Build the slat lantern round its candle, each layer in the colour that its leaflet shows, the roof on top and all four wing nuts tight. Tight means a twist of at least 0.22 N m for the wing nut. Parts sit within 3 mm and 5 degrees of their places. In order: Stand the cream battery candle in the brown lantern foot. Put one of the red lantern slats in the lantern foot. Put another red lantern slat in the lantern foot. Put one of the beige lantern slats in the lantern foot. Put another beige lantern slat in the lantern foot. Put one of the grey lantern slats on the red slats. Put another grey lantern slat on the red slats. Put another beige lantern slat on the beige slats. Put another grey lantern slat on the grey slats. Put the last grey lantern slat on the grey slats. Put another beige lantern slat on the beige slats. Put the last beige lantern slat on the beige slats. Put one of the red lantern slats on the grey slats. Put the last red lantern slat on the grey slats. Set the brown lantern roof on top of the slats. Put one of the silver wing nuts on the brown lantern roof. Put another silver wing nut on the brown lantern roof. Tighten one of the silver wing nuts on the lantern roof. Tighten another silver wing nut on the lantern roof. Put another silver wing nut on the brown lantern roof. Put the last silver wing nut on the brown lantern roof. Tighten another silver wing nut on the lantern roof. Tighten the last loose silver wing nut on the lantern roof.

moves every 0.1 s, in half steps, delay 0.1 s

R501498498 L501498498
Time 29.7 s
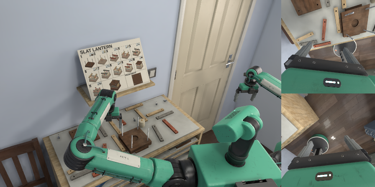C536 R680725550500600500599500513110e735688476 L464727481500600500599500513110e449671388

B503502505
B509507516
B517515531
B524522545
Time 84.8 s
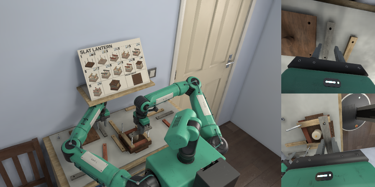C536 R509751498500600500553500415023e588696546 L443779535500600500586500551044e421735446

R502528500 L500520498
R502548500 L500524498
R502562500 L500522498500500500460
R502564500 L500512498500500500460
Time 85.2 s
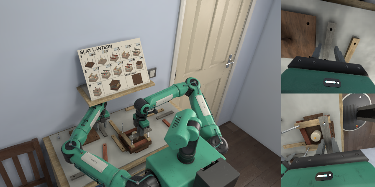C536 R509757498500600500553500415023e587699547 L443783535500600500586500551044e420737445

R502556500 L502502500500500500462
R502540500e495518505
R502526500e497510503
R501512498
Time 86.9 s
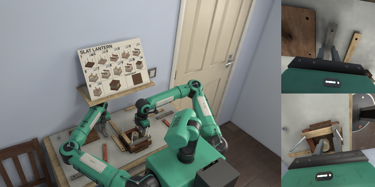C536 R512765513501600499549499413033e594704550 L445782531499600501588500547023e419736443

R549530601500500502504 L560488414505534503500e471504447
R556534604502498501500 L558480416505538505500e476496452
R560536607502498501503 L554468425505542505500e482486461
R558532603502498501500 L546448442503544505500
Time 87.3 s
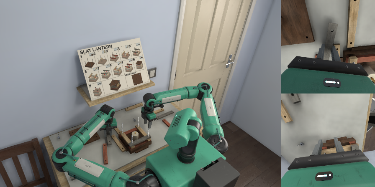C536 R523772536500600500549500413044e612711554 L457778514497600506597501523023e413735432

R552528597502498501500 L537430458501544504500
R545524592500498502500e547518497 L534416480496544501500
R542520591499498502500 L533410498494544499500
R538510598499496502500 L537406510491548498500e526440539
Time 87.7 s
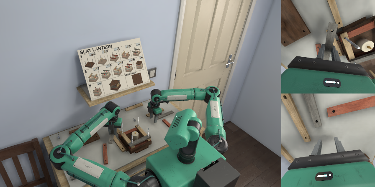C536 R534778558499600500551500414044e627718554 L466762507497600507599503489023e412729429

R532502599 L546412514491552498500e532422538
R519492590501498498500 L564432520494562501500e542422546
R505486575503496495500 L578456527497570503500e550448562
R496494544 L578478541499566502500e552478572
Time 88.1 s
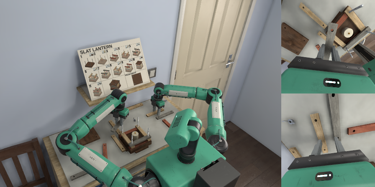C536 R540779579499600499553499415044e631721553 L478746511499600502585502447023e419713438

R494506518 L568492552498558500500
R497506503 L552502547498544499500
R498500499502500500500 L537506536498532499500
L519512520500518500500
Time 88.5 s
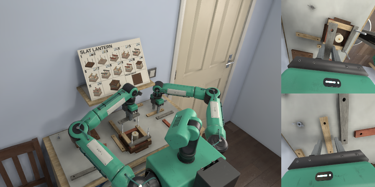C536 R540780583500600499553500416044e628721554 L491745522500600500558500418023e430710453

L506518507
L498514499
L497504497
hold
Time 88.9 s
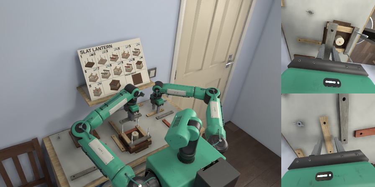C536 R540780583500600500554500416044e628721554 L493748524500600500553500415023e433713456

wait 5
R497496497 L497498497
hold
hold
L499498496
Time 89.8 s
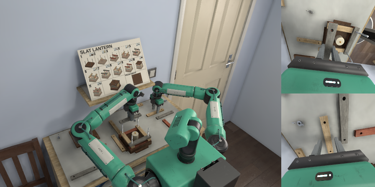C536 R539779583500600500554500416044e628721554 L493748524500600500553500415023e432713456

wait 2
L499502496
L499506496
L499508496
L499508496
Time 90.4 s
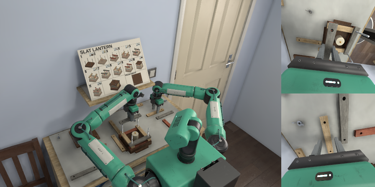C536 R539779583500600500554500416044e628721554 L492749523500600500553500415023e432713456

L499508496
L499508496
hold
hold
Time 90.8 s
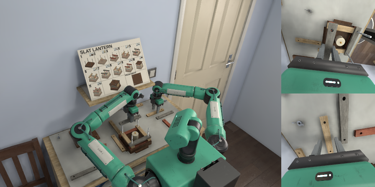C536 R539779583500600500554500416044e628721554 L492751523499600500553500416023e432714455

hold
R499508496 L500510498
R497518495 L500526498
R497522497 L501548498e494524501
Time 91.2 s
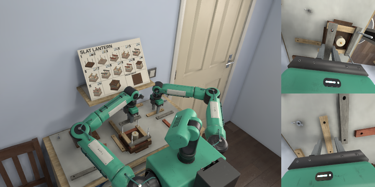C536 R539780583500600500554500416044e628721554 L492752523499600500553500416023e431715456

R497520497500502500460 L502564500e494528501
R499510496500502500460 L500564498
R500502498500500500466 L499554496
L499538496
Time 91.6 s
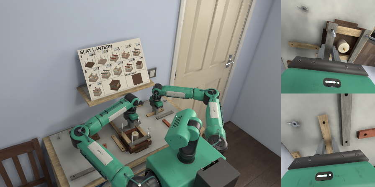C536 R539785583500600500553500415023e627723554 L493766523499600500553500415023e430721456

L499524496
L501512498
L501504498500502498514
L500498498500502498510
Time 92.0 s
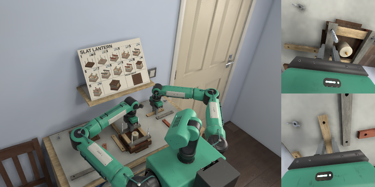C536 R539785583500600500553500415023e627723554 L493771523500600500553500415026e429724456

L499498496500500500500
hold
hold
L500498498
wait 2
R501488494502498500500 L499482496
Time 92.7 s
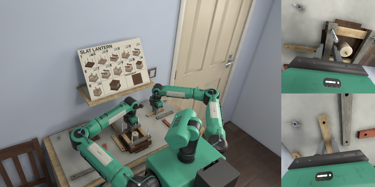C536 R539785583500600500553500415023e627723554 L493771523500600499553500415033e429725456

R499478488502494500500 L498468492500498500500
R497476470500482500500 L499458478502494500500
R493480446500470500500 L498456457502488500500
R489484420502456500500 L491460434500482500500
